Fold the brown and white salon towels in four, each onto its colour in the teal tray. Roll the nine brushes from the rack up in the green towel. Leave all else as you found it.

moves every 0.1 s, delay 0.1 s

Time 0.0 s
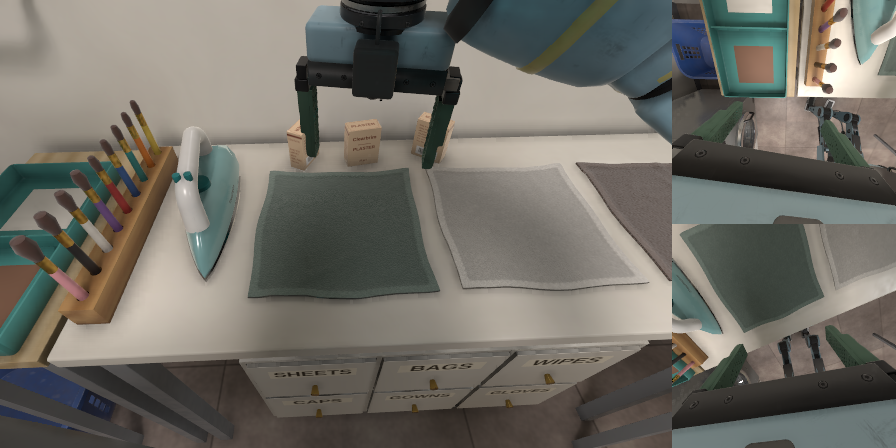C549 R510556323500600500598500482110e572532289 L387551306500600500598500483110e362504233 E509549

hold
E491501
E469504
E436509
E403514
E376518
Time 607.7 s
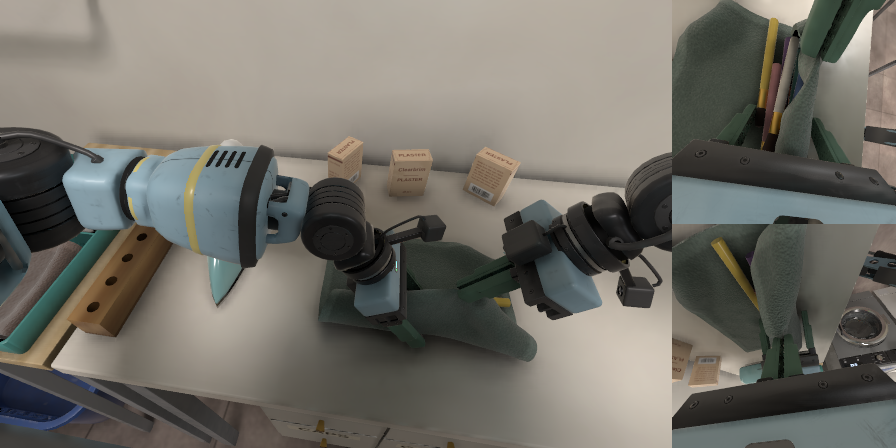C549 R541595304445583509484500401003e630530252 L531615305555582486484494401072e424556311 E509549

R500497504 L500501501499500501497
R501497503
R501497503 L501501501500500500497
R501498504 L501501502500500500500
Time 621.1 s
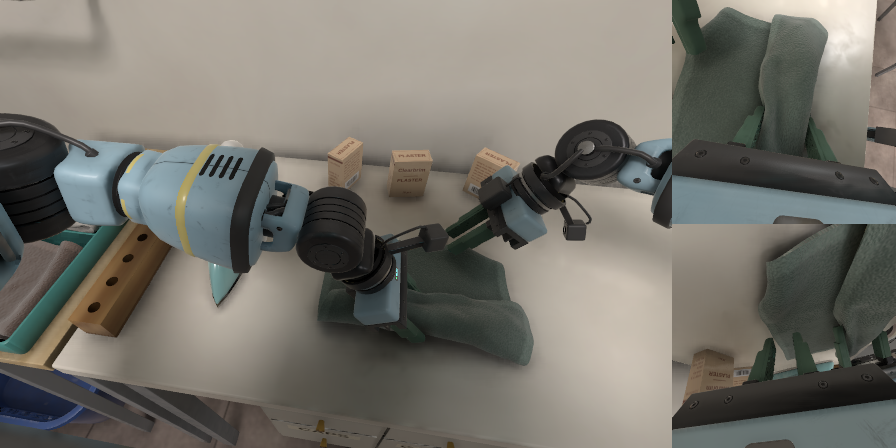C549 R548608334444582506484496401025e618541268 L530614304556583493484502401053e424553311 E509549

R500509502503500499497
R500503500501500500500
hold
R500500500
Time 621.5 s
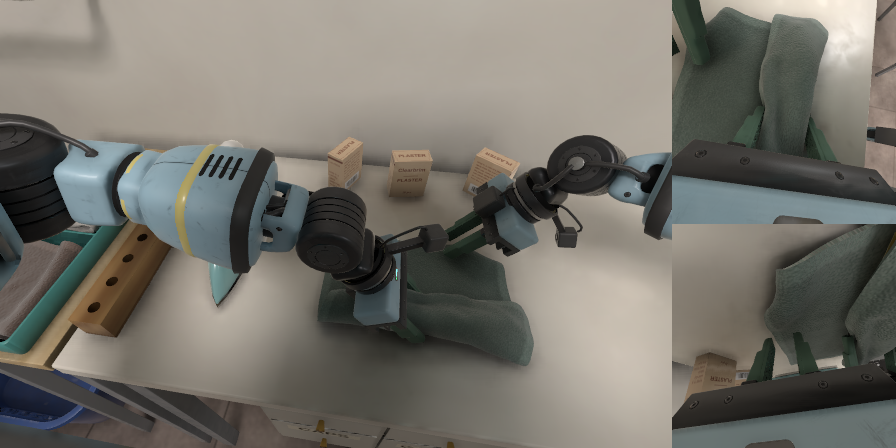C549 R547612335444583509484500401027e618543268 L530614304556583493484502401053e424553311 E509549

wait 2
R500503499
R499505497
R499506496
R500506496
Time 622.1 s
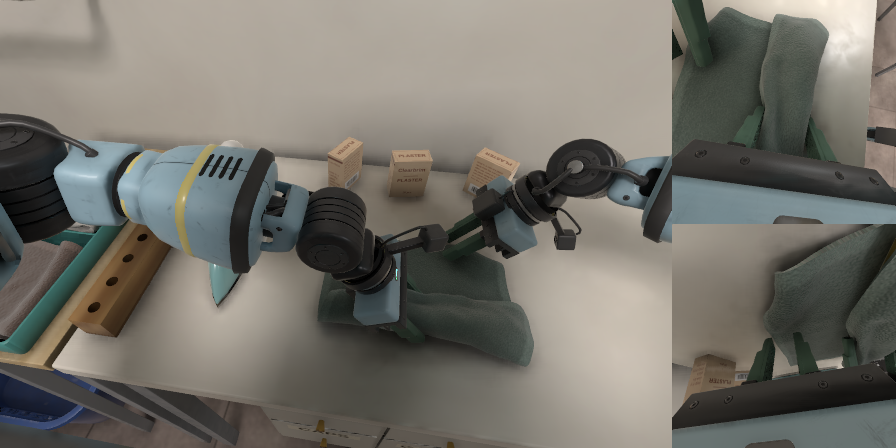C549 R547613334444582509484500401027e618543268 L530614304556583493484502401053e424553311 E509549

R500505498
R500504500
R499503500
R499503500
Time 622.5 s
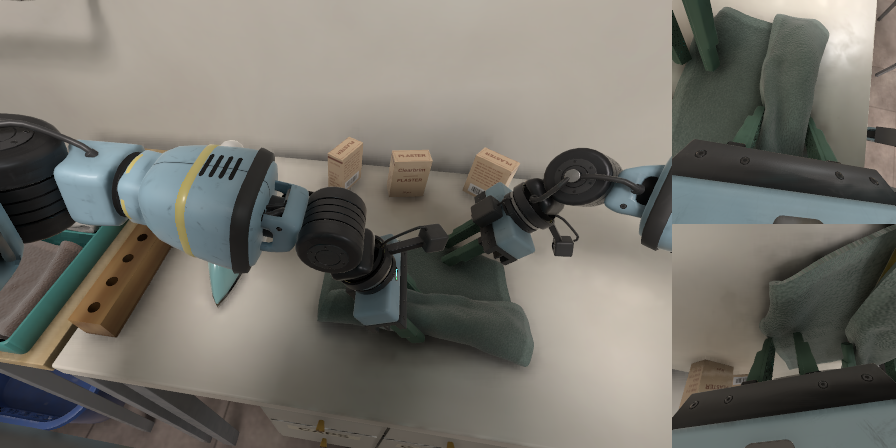C549 R547615334444582509484500401027e618545268 L530614304556583493484502401053e424553311 E509549

R500503500
R500503500500500500497
R500502499
R500502498500500500497
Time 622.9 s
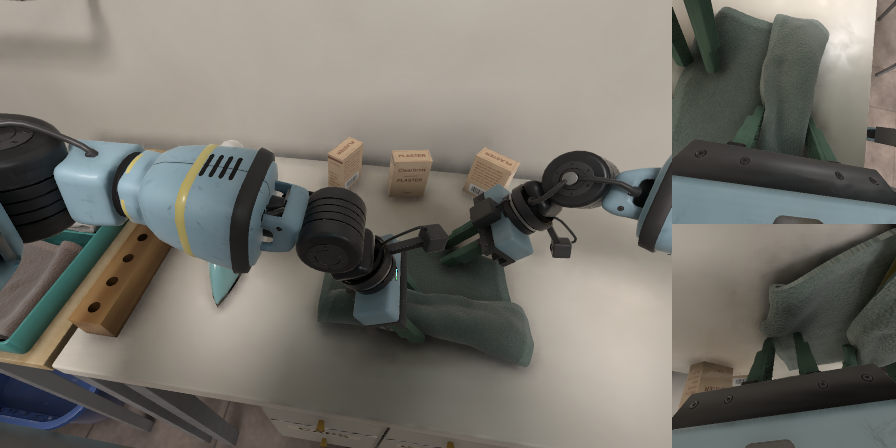C549 R547616334444582509484500401024e618545268 L530614304556583493484502401053e424553312 E509549

hold
R500502498500500500497
R500502497
R500502497500500499497
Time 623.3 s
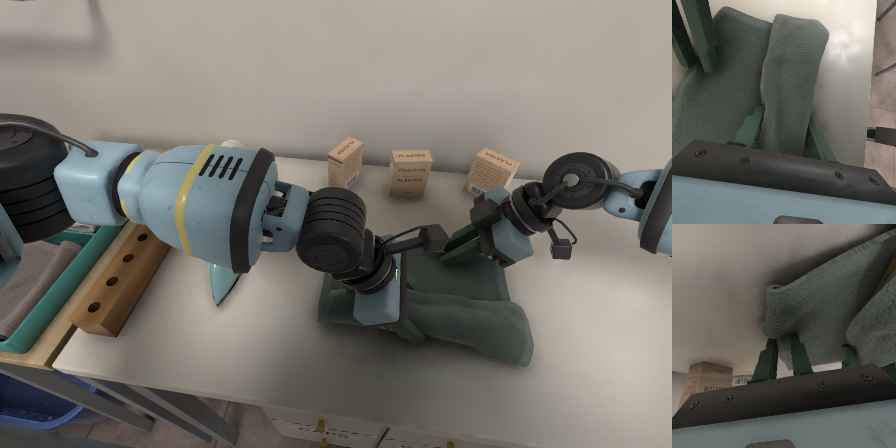C549 R547616333444582510484501401018e619545268 L530614304556583493484502401053e424553311 E509549

hold
R500502498499500500497
hold
R500502498500500500497
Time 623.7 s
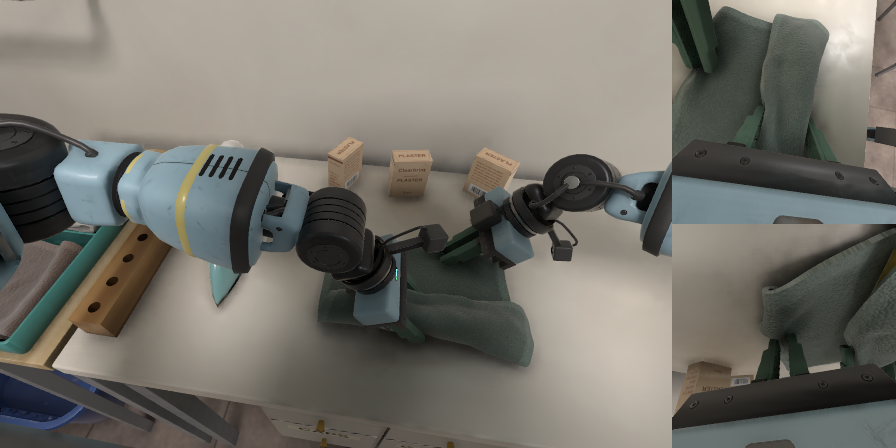C549 R547616332444582510484501401013e619545267 L530614304556583493484502401053e424553311 E509549

R500502497
hold
R500502498
R500502498499500499497
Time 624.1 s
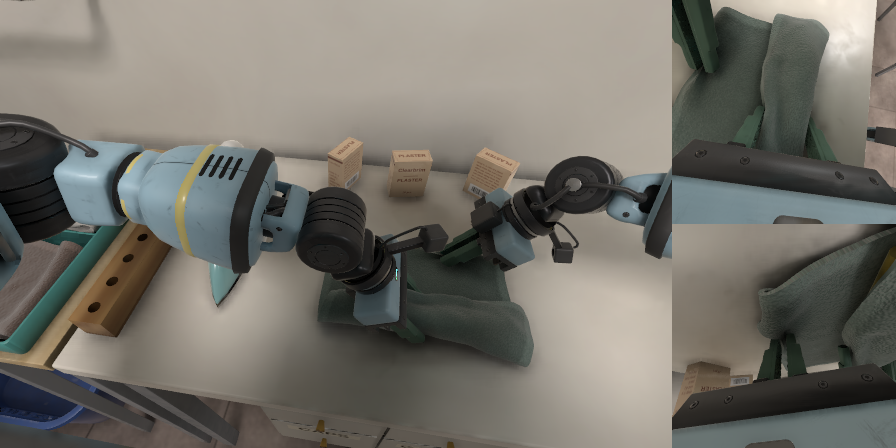C549 R547616332444582510484501401009e619545267 L530614304556583493484502401053e424553311 E509549

hold
hold
R500503499
R500502498
hold
